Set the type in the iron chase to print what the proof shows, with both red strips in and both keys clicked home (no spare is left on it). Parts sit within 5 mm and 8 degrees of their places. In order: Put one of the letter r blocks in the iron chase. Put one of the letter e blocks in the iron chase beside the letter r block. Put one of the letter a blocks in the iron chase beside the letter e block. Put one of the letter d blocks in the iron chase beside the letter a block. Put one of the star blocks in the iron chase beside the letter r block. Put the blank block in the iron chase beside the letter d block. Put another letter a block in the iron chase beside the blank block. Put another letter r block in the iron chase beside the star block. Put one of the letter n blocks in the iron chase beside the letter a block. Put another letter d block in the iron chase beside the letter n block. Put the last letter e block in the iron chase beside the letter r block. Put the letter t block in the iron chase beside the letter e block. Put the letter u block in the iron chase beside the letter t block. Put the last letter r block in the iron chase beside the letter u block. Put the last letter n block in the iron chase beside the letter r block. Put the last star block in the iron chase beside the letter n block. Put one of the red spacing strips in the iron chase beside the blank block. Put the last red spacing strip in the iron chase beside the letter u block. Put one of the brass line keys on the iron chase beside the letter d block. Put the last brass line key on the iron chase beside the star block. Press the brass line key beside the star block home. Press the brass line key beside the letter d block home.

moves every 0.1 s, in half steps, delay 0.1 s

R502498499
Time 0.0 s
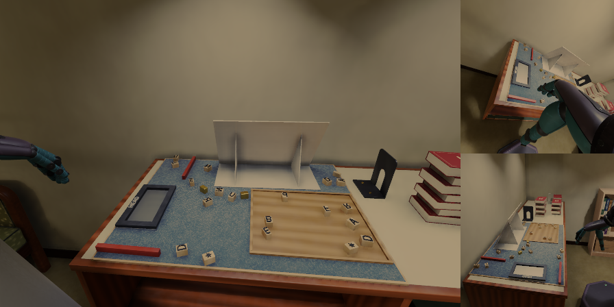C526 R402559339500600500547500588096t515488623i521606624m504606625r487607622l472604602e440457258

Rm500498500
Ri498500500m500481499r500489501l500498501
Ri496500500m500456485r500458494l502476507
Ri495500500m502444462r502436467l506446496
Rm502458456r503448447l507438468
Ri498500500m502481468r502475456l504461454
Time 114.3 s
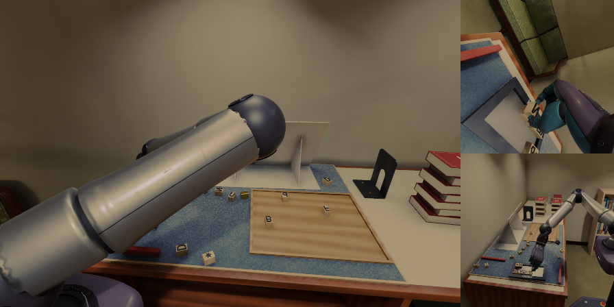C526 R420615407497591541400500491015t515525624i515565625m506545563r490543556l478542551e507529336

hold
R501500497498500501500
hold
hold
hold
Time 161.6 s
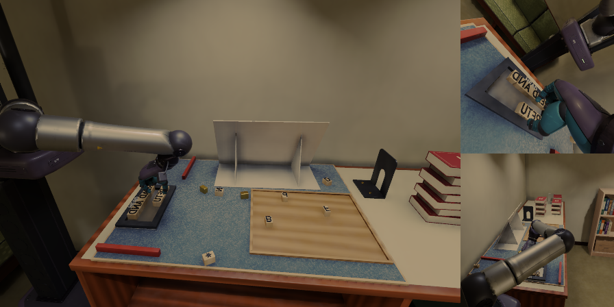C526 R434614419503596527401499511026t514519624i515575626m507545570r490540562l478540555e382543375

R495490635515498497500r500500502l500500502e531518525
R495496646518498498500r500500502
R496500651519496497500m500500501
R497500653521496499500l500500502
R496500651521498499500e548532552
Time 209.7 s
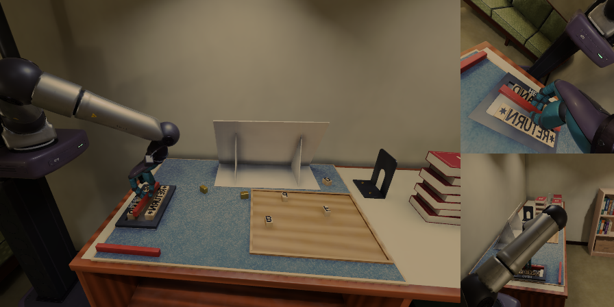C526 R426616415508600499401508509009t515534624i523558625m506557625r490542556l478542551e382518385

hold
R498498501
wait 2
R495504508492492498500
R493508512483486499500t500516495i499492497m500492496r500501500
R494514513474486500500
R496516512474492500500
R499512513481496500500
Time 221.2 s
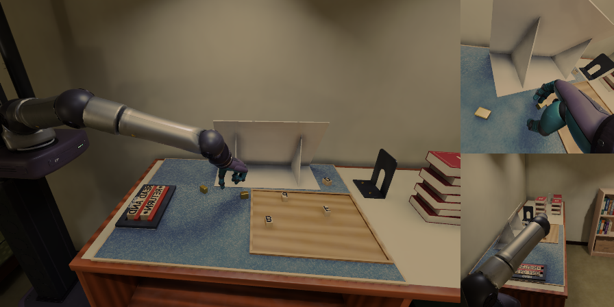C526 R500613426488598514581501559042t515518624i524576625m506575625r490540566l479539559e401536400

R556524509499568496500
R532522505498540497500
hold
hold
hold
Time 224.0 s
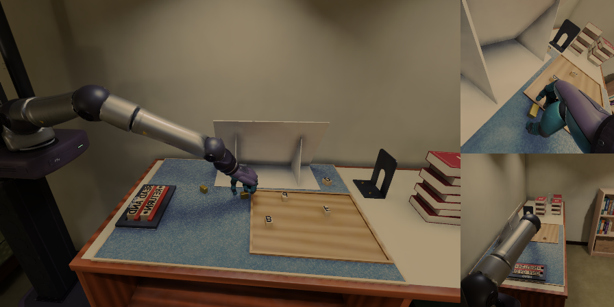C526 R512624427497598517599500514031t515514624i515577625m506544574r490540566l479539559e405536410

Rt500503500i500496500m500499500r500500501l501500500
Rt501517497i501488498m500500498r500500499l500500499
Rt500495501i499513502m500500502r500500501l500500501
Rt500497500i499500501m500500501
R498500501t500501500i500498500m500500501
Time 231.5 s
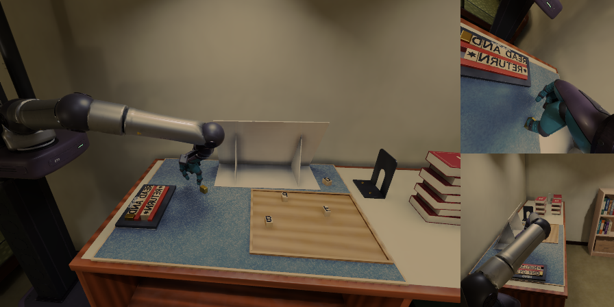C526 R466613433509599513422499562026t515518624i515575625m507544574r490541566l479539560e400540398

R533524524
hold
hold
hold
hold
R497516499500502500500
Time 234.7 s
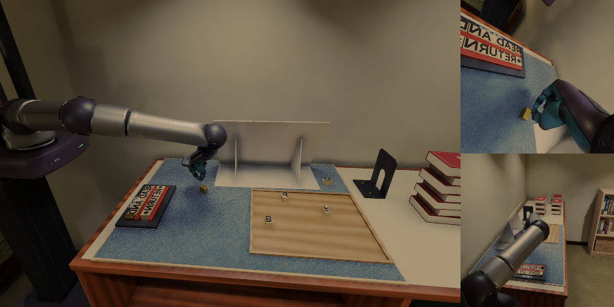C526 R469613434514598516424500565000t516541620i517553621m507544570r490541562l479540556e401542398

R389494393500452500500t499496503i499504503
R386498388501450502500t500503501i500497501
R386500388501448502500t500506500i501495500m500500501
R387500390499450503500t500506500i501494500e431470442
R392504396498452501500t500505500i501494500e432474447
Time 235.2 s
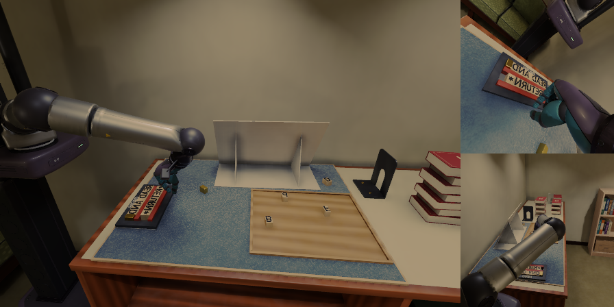C526 R446611411508598520406501535000t515538625i516556626m506543574r490541566l479539560e387533383

R414518415498462501500t500506498i501493498m500500499r500500499l500500499
R438532442498472501500t501513495i502486494m500500497r500500497l500500498e465510468
R468528469t502519492i503482492l501500497e484522479
R485516488t500505499i500498500m501500497r500500497e493516490
R495504496500498500500t501506499r500500499l500501499
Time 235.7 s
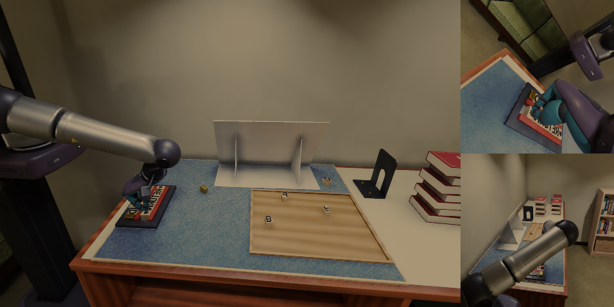C526 R429615395503598521400501510000t514540625i517549625m506543572r490541564l479539558e376531373

Rt502520493i503482493m500500497r500500497l500501498
Rt502518494i503485494m500500497l500500498
Rt501505499i500498500m500500497l500500498
Rt501503499i499501500m500500501r500500501l500500501
Ri499501500m500500503r500500503l500500503
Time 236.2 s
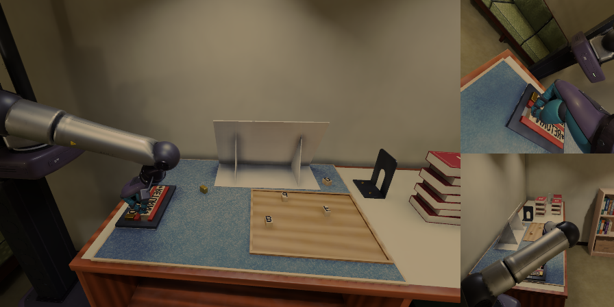C526 R429616394502598521400500509000t514540625i518549625m506544568r490540561l479540555e376532373

Rt503518493i503483493m500500502r500501501l500500501
Rt503520492i504480492m500500497r500501498l500501498
R503494508500502500500t503516494i503484494m500500497r500500498l501500498
R516482521498508501500t503502498i501499498m500500501r500499500l501500500
R537476542494518502500t502484500i498517500m500500505r499500503l500500502
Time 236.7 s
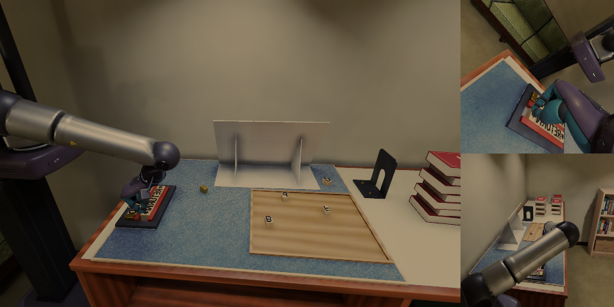C526 R429616394502598521400500509000t513542624i517551626m506544567r490541561l478540555e376532373

R565480570489528502500t501476500i498523500m500500506r499500504l500500502
R586490592488538503500i497522500
R599496605488544503500m500500502r500500502l500500502
R606498610486548504500i499504500r500500502
R607498612486550504500
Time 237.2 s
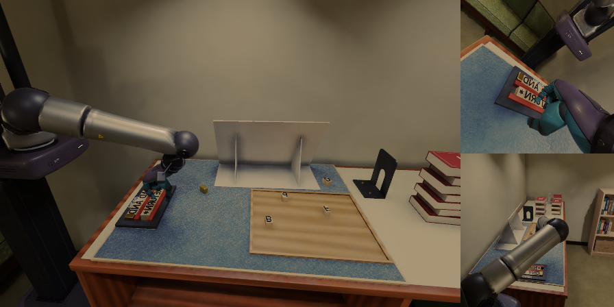C526 R444613408504599513405499530024t515520624i515574625m506543574r490541565l478540557e388534383

R607500612487550506500
R606500610487548506500l501499501
R593506599489542505500
R572520577491532504500
R546526549494522502500
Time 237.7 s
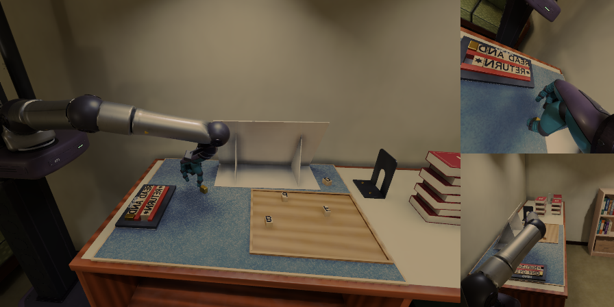C526 R467613432501600503421499561026t515518624i515575626m506543574r490540566l479539559e405543406

R523520524
hold
hold
hold
hold
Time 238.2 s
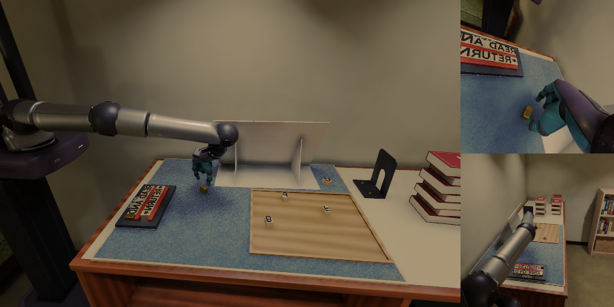C526 R473617438500600500427500569026t515518624i515575626m506543574r490540566l479539559e409550416

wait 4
R498514497
R498530497
R498542497
R498540497
R498526497500500500500
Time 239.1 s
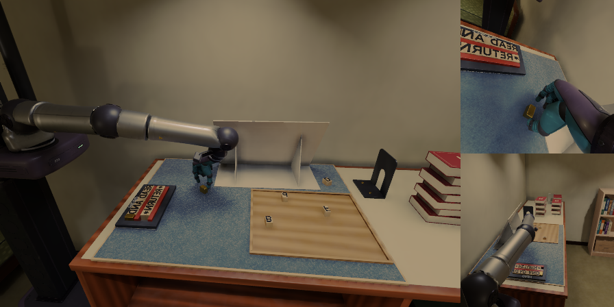C526 R473621438500600500427500569026t515518624i515575626m506543574r490540566l479539559e410552417

hold
hold
hold
R496500501t500505500i500494500
hold
R497500499t500505500i500494500
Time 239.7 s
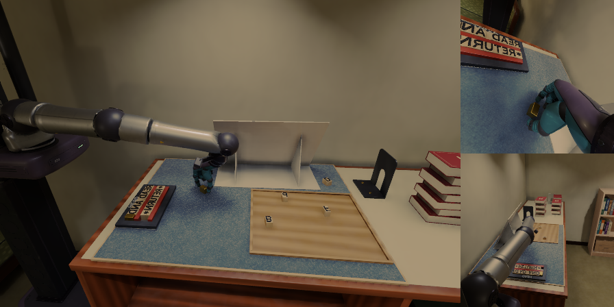C526 R473625437500600500427500569025t515519624i515574626m506543574r490540566l479539559e410555418

Rt500504500i500494500
Rt500504500i500494500
Rt500504500i500499500
Rt500504500
Rt500503499i500494498
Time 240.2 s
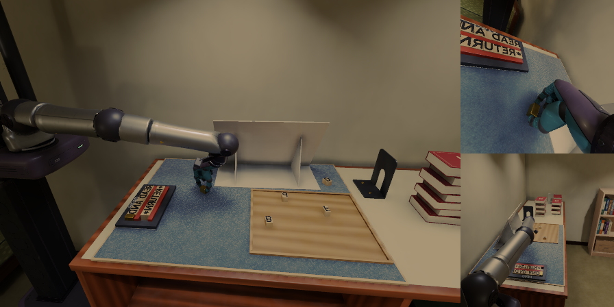C526 R473625437500600500427500569015t515526625i515568626m507543574r490540566l479539559e410555418

Rt501509498i502486497m500500498r500500497l500500498
R496494501t501514496i503480495m500500497
R497470499t502516496i503482495m500500497l501500497
R496442498t501518495i502482494m500500497r500500497
R486428490500496500500t502518495m500500497l501501498
R472432475500490500500m500500497r500500497l500500498e483452456
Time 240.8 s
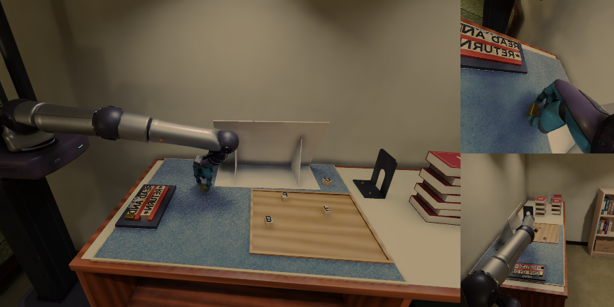C526 R473621437500600500427500569013t515526624i515564626m507543571r490540563l479539556e410552417

R444452448500478500500m500500497r500500497l500500498
R418472422500466500500
R397488400501456502500m500500497r500501497l500501498
R387494392501452502500
R385498389501450502500m500500497r500501498l500501498e425448408
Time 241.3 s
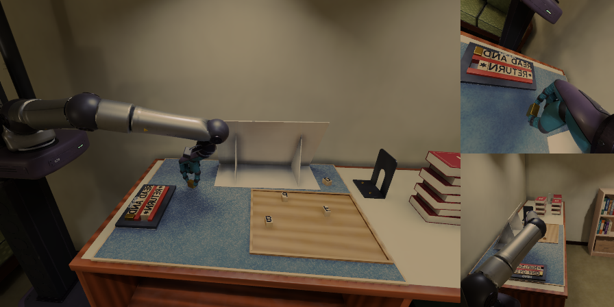C526 R461612426501600499416501555013t515526624i515564625m507544566r490540559l479540554e402539401

R385498389501450502500e423452414
R386500391501450502500m500501498r500501498l500501499
R392502396501452502500
R412518417498462501500
R437532441498474501500t501518495r500502499
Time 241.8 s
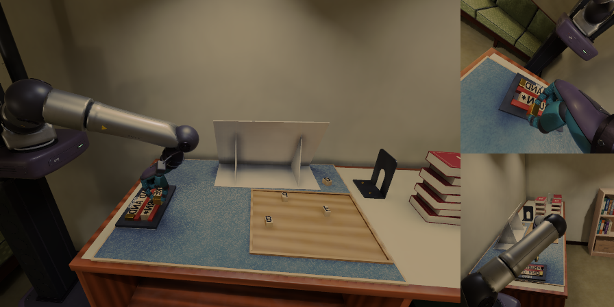C526 R437612402501600500402501521013t515526624i515564625m507544563r490542556l478541551e385528382

R466528470499486503500
R484516487501492502500
hold
hold
hold
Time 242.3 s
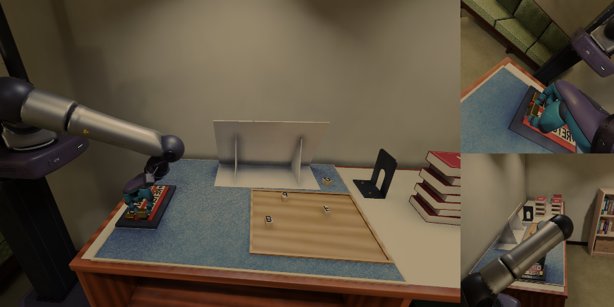C526 R429616394500600500400500508013t515526624i515564625m507545563r490543556l478541551e380527378

R498498501
hold
hold
R499498503
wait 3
R497506499
R497514499497502499500
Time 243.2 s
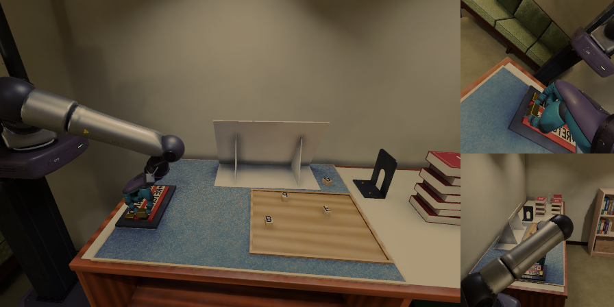C526 R429616394500600500400500508013t515526624i515564625m507545563r490543556l478541551e380527378

R498516504
R499510510
R498504511
R497504507
R498506504
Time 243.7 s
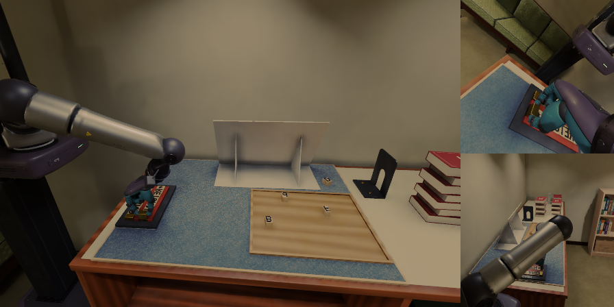C526 R429619395500600499400500509013t515526624i515564625m507545563r490543556l478542551e381528379

R498506501
R500504500
hold
R498500501
hold
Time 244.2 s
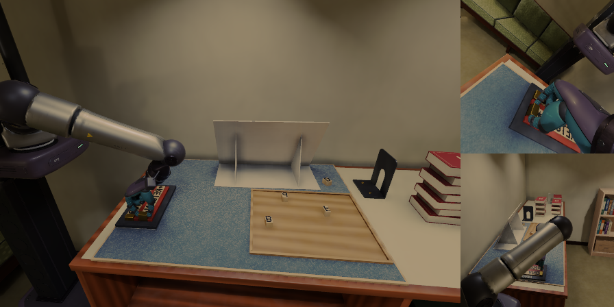C526 R429620395500600499400500509013t515526624i515564625m507545563r490543556l478542551e381529379

hold
R498498501t501509498i502491498
R498496501t500501500i500500501
Rt500498500i500502500
R500494500t500496500i500503499
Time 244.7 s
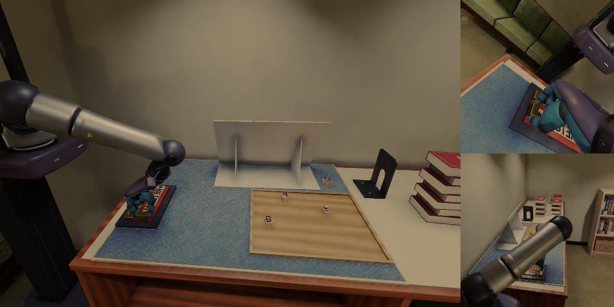C526 R429620396500600499400500509015t515525624i515566626m507545563r490543556l478542551e381529379

R500484500t500495500i500503499
R501472502502500499500t500498500i500505500m500500502r500499501l500499501
R500474500m500499506r500499502l500499504e496496498
Rt500501500i500502500r500498506l500499503
Rm499500506r500499504l501498504
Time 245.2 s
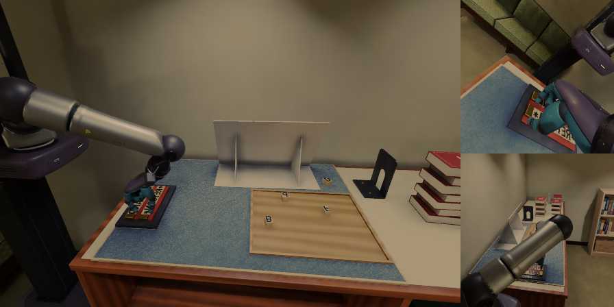C526 R429617396500600500400500509021t515521624i515571626m507544566r490542557l478540553e381527379

R498498501m499500506r500498506l501499504
Rr500499505l501499504
hold
R498500501t500512500i500488500m500500502r500500503l500500502
R498502501
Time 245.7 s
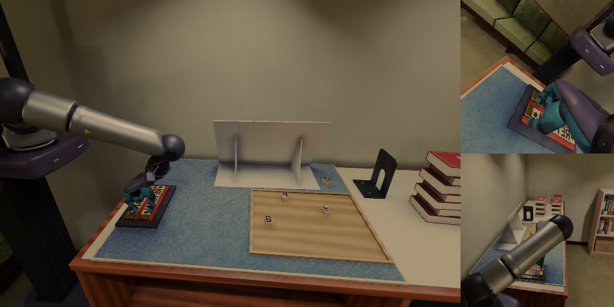C526 R429616396500600500400500509020t515522624i515572626m506543573r490540565l479539559e380527378

R498504501t500512500i501487500
R498506501t501505498i501493498r500500499
R497510499t502518494i503481493m500500497r500500497l501500498
R497514499t501504499i501494499m500500499r500500499l501500500
R498516501t501514495i502486495m500500498r500500499l500500498
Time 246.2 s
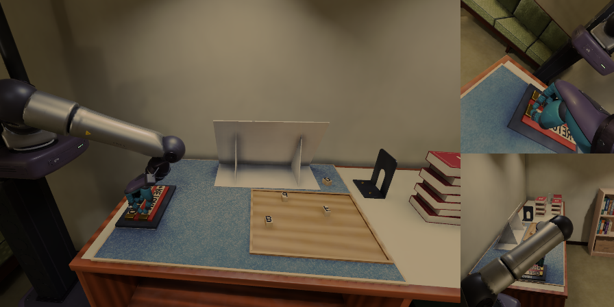C526 R429618396500600500400500509000t516540622i517551623m506543573r490540565l479539559e381528378

R498516501t503525488i505476487m500500497r500500497l500500498
R498514501t500501500i500499500m500500501r500500501l500500501
R498512501t501511496i502489495m500500499r500500499l500500499
R498510501t500498501i499503501m500500503r500500503l500500502
Rt500503499i500498499m500500499r500500499l500500499
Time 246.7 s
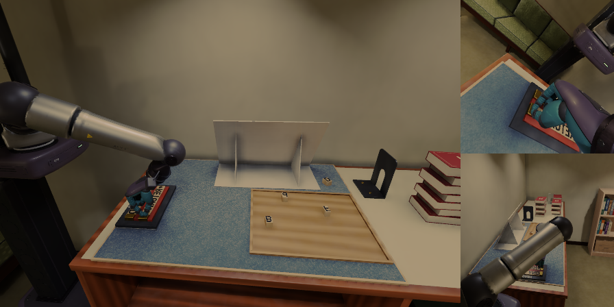C526 R429620396500600500400500509000t515540623i517550624m506543572r490540564l479539558e381529378

Rt501504499i501497499m500500497r500500497l501501497
Rt501506499i501496499m500500497r500500497l501501497
Rt501507498i501494498m500500497r500500497
Rm500500497r500500497l500500498
Rt500505498i500496498
R497500499t500504499i500497499m500500497r499500497l500500498
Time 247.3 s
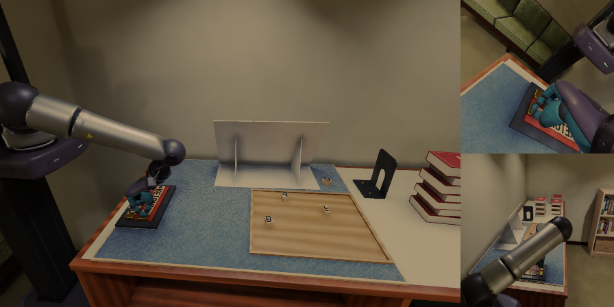C526 R429620396501600500400501509000t515541623i517551624m506543568r491540561l479540555e381529379

R496488501t500503499i500498499m500500497r499501498l500501498
R487482502t501504499i501497499
R473478503t500497501i499505501m500500508r500500508l500499507
R453484505m500500509
R439494506i499504501
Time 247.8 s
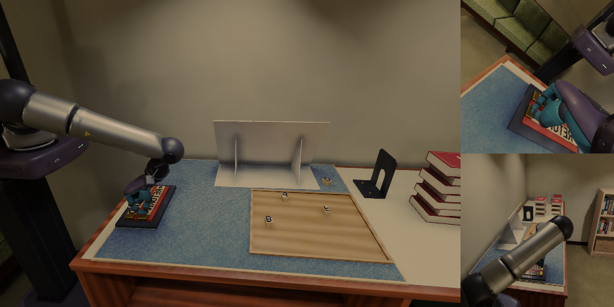C526 R428618396500600500400500509000t515540623i517553624m506543566r490540559l478540554e380527378

R444504506
R462510504
R479514501e493510490
R491516501
R496516501
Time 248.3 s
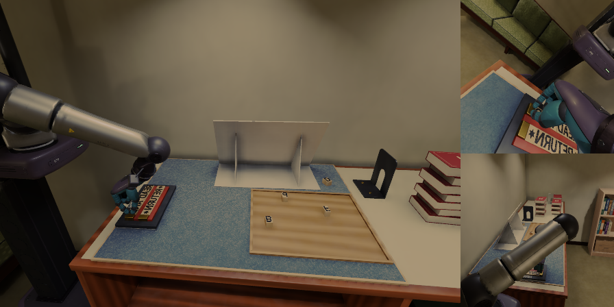C526 R418619396501600500400501509000t515538624i516557625m506544574r490540566l478539560e374524375

R498514501
Rt500502500i500498500l501500499
Rt501507498i501494498m500500498r500500498l501500498
Rt502511496i502490496m500500497r500500497l501500497
Rt501510497i501491497m500500497
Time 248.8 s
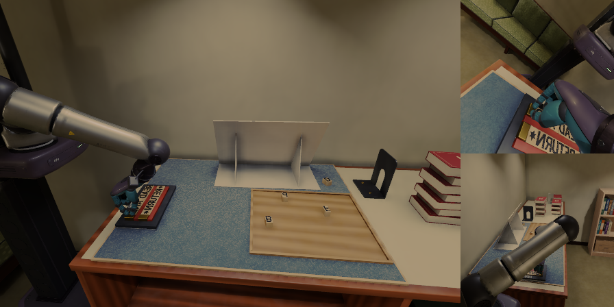C526 R418620397500600500400500509000t515537624i516556625m506544574r490540566l479539559e374525374

Rt500496501i500502501m500500502r500500502l500500501
Ri499503502m500500502r500500502
R503506501i499504502m500500502r500500502
R502498499m500500501l500500501
R500488500i499504501
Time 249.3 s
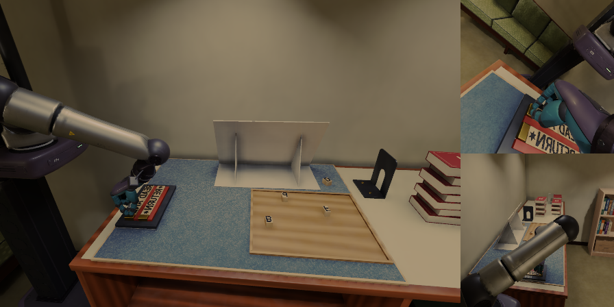C526 R418620397500600500400500509000t515538624i516555625m506544573r490540566l479539559e374525375

R498476501
R498472501
Ri500499500
Ri500498499
hold
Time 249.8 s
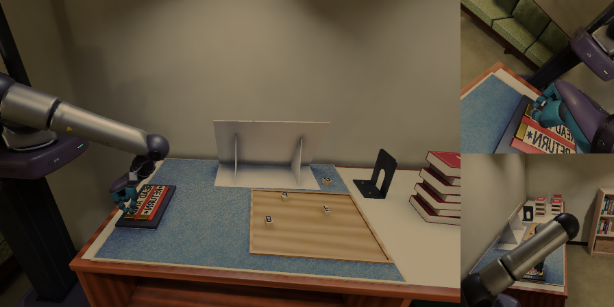C526 R418616397500600500400500509000t515538624i516558626m506544574r490540566l479539560e373522375

R498498501
hold
R497494499t499493501i499507500
R497476492t500481501i499519500
R496452479t500473500i499527500
R494428451t500478500
